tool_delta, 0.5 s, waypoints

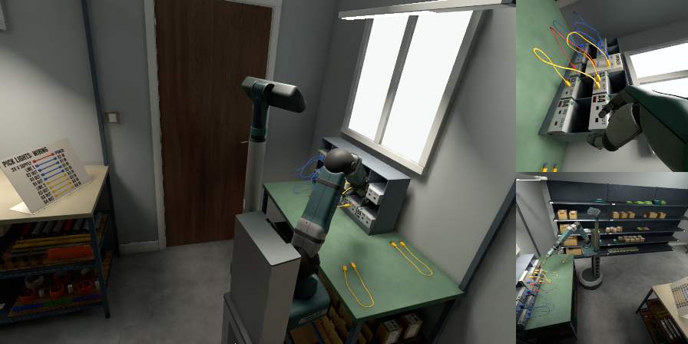R 606 651 1243, 58 80 13, 9 -22 97, 21, tips 15 22 124, 15 72 125, 6 44 74. Base. Camera 918, 4 41 91, 100 -10 0

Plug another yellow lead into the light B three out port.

R449467617526541567501t500500500i500500500m500499500 B500500500
